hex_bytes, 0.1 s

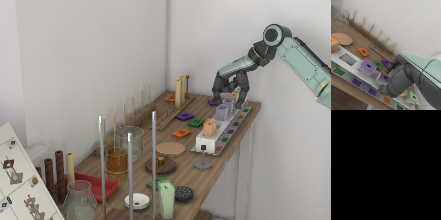R 210 600 1665, -5 100 2, -93 -5 37, 26, tips 19 25 149, 20 87 150, 8 53 82, -13 49 73. Base. Camera 681, 0 35 94, 100 -1 0

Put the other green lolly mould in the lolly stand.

800800800800800800C3B8008008008008008007FA7F7820800803815800800800
